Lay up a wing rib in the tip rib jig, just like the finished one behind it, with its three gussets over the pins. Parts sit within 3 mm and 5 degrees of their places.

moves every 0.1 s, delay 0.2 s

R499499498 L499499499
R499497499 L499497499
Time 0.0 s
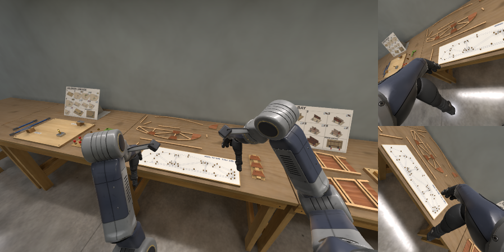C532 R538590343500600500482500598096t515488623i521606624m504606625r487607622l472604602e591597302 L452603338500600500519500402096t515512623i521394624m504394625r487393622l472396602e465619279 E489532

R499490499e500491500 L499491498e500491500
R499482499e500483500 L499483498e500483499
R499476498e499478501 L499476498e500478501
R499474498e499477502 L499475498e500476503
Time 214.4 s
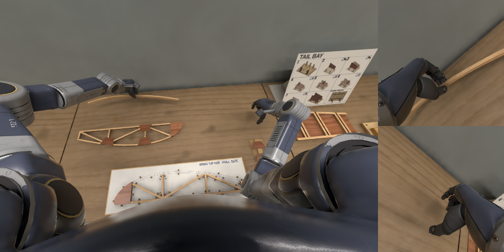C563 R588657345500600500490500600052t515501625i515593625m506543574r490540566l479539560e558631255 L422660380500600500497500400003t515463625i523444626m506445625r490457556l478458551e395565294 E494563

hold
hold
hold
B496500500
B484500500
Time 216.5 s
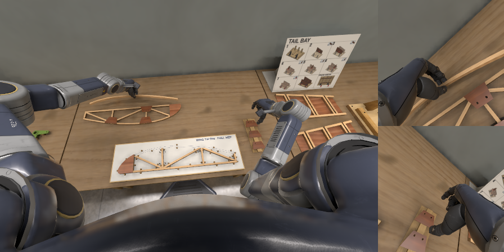C563 R588657345500600501490499600052t515501625i515593625m506543574r490540566l479539560e558631256 L422660381500600500498500400003t514463625i523445625m506445626r490457556l478458551e395566294 E494563

L502499497
L505498494
L507498490
L511498487
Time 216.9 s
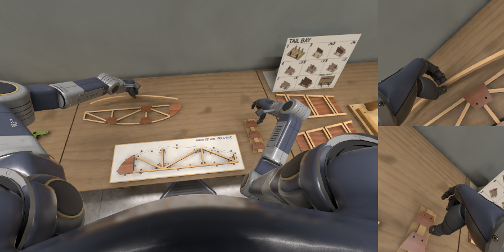C563 R588657345500600500490500600052t515501625i515593625m506543574r490540566l479539560e558631255 L423660380500600500498500400003t514463625i523445625m506445626r490457556l478458551e395565294 E494563

L515499484
L518500481
L520500478499500500500
L523500476
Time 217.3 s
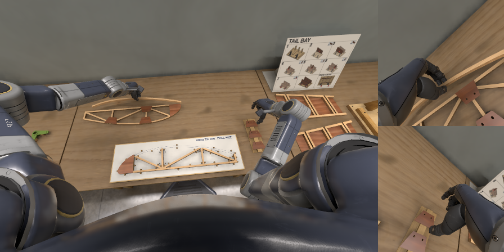C563 R588657345500600500490500600052t515501625i515593625m506543574r490540566l479539560e558631255 L429660373500600500498500400003t514463625i523445625m506445626r490457556l478458551e393564292 E494563

L522500476500500501500
L522501477
L523500478
L523500478499501500500
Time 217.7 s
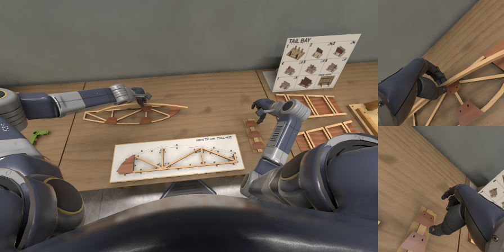C563 R588657345500600500490500600052t515501625i515593625m506543574r490540566l479539560e558631255 L438660364499600500498500400003t514463625i523445625m506445626r490457556l478458551e391567289 E494563

L523500478
L523499477
L523499476
L522500476
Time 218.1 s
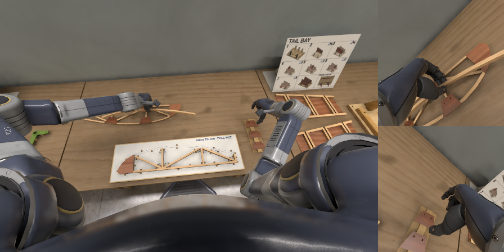C563 R588657345500600500490500600052t515501625i515593625m506543574r490540566l479539560e558631255 L448660354499600499497499400003t514463625i523445625m506445626r490457556l478458551e391571288 E494563

L522500476499500501500
L523500477
L523499477
L522498476
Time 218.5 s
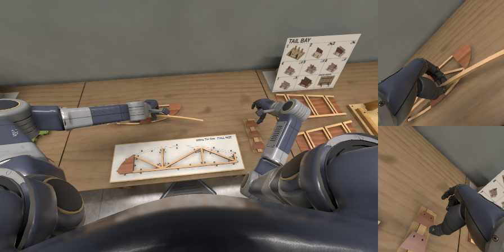C563 R588657345500600500490500600052t515501625i515593625m506543574r490540566l479539560e558631255 L458660344498600498497498400003t514463625i523445625m506445626r490457556l478458551e393575289 E494563

L522498475
L523499475e510514504
L523498477t502488496m500507497
L523498478499500501500
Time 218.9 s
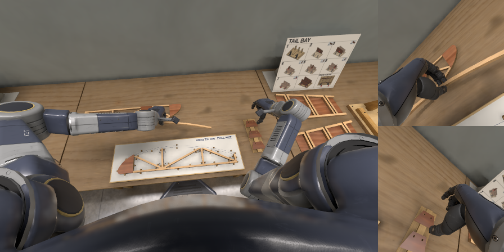C563 R588657345500600500490500600052t515501625i515593625m506543574r490540566l479539560e558631255 L468660333498600498497498400003t514463625i523445625m506445626r490457556l478458551e396580290 E494563

L524498478
L524499478
L523500477
L522500476
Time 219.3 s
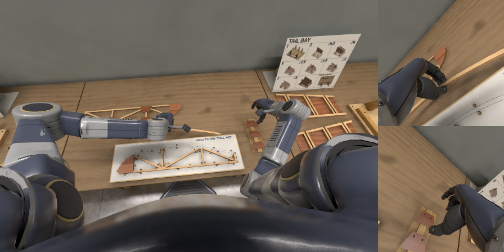C563 R587657345500600500490500600052t515501625i515593625m506543574r490540566l479539560e558631255 L478659324497600497497497400003t515463625i523445625m507445626r490457556l478458551e403585294 E494563

L522500476
L523500476499501501500i499505499m499506497
L523501478e526509509
L520503482e524506509
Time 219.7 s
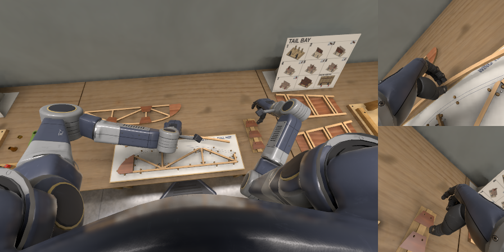C563 R587657345500600500490500600052t515501625i515593625m506543574r490540566l479539560e558631255 L489659314497600497497497400003t515463625i523445625m507445626r490457556l478458551e413591298 E494563

L513508488e518502508
L506511492e512499506
L501510496
L499507498e503498503
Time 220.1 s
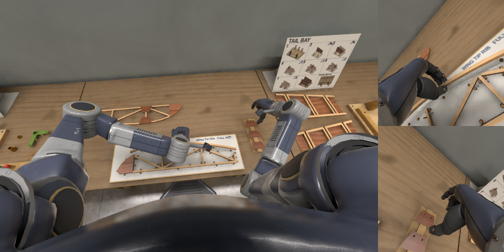C563 R587657345500600500490500600052t515501625i515593625m506543574r490540566l479539560e558631255 L495663308496600497497497400003t515463625i523445626m507445626r490457556l478458551e421592301 E494563

L499503499
hold
hold
hold
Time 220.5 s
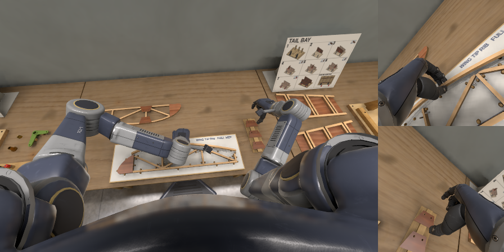C563 R587657345500600500490500600052t515501625i515593625m506543574r490540566l479539560e558631255 L495664308496600497496496400003t515463625i523445626m507445626r490457556l478458551e422591302 E494563

hold
hold
hold
L499500499
L498500499
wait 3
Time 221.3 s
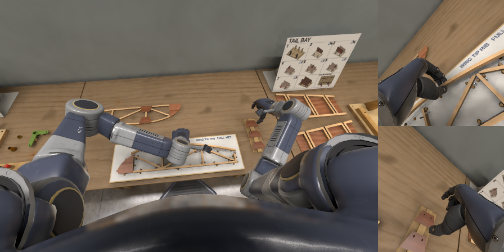C563 R587657345500600500490500600052t515501625i515593625m506543574r490540566l479539560e558631255 L494664308496600497496496400003t515463625i523445626m507445626r490457556l478458551e422591302 E494563

hold
L500500500
L500501500501500499500e502495503
L500501499
L500501498501500499500e504493505
L500502498501500499500e505491506
L500502499501501499500e505492506
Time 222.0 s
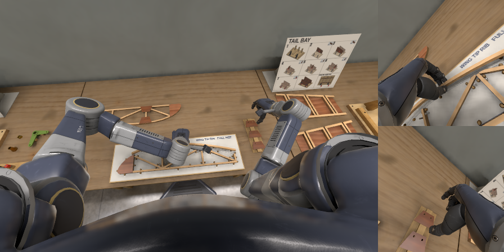C563 R587657345500600500490500600052t515501625i515593625m506543574r490540566l479539560e558631255 L494665308497600497497497400003t515463625i523445626m507445626r490457556l478458551e423589303 E494563

Le504493505
L500501499501500499500e505492505
L499502498502500499500e506492505
L499502498e506493505
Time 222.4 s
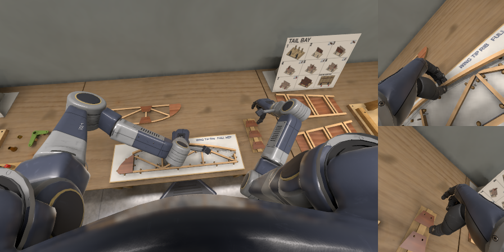C563 R587657345500600500490500600052t515501625i515593625m506543574r490540566l479539560e558631255 L495666308498600499496499400003t515463625i523445626m507445626r490457556l478458551e425586305 E494563

L499501498501501499500e504493505
hold
hold
hold
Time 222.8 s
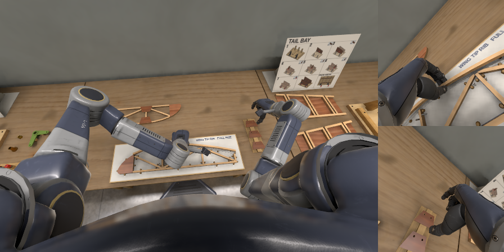C563 R587657345500600500490500600052t515501625i515593625m506543574r490540566l479539560e558631255 L495667308500600501495501400003t515463625i523445626m507445626r490457556l478458551e427583307 E494563

L499500499
hold
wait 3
L500500498e503497502
L500501498
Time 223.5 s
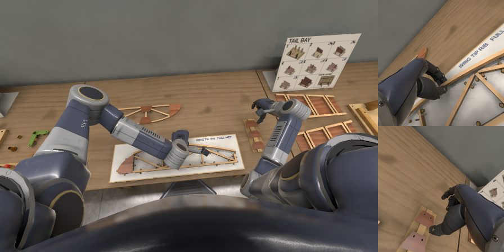C563 R587657345500600500490500600052t515501625i515593625m506543574r490540566l479539560e558631255 L494667308500600501495501400003t515463625i523445626m507445626r490457556l478458551e427583307 E494563

L499502498
L499502498
L499502499e503498501
L499503499
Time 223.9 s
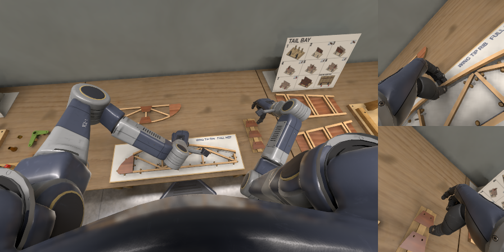C563 R587657345500600500490500600052t515501625i515593625m506543574r490540566l479539560e558631255 L494668308500600501495501400003t515463625i523445626m507445626r490457556l478458551e428583307 E494563

L500503499
L500502499
L499502500
Le503497502
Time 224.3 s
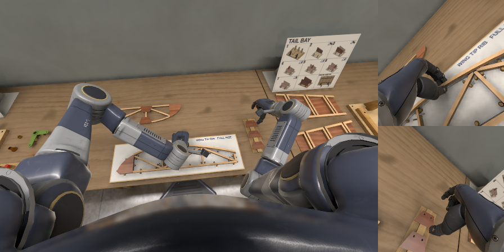C563 R587657345500600500490500600052t515501625i515593625m506543574r490540566l479539560e558631255 L495669308500600501495501400003t515463625i523445626m507445626r490457556l478458551e429583308 E494563

L499501499
hold
hold
hold
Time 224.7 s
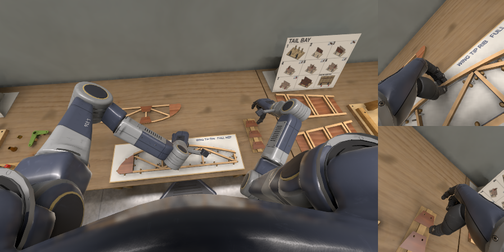C563 R587657345500600500490500600052t515501625i515593625m506543574r490540566l479539560e558631255 L494670308500600501495501400003t515463625i523445626m507445626r490457556l478458551e430582308 E494563

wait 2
L500500498
L500501498
L500502499e504498501
L500502499
L499502499
L499503499
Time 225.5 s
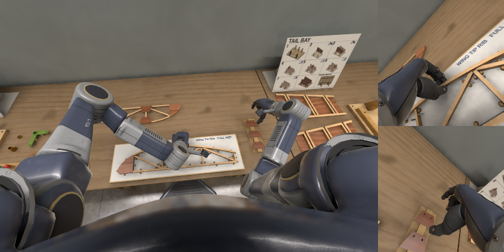C563 R587657345500600500490500600052t515501625i515593625m506543574r490540566l479539560e558631255 L495671308500600501495501400003t515463625i523445626m507445626r490457556l478458551e431583308 E494563

L499503499e504498502
hold
L499500499
hold
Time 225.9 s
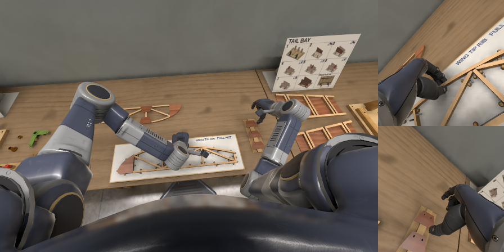C563 R587657345500600500490500600052t515501625i515593625m506543574r490540566l479539560e558631255 L495672308500600501495501400003t515463625i523445626m507445626r490457556l478458551e432582309 E494563

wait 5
Lt500494499i500503499m499503499
Lt499500500i500501500m500501500
Lt500501500i500498500m500498500
Lt500503500i500497500m500497500
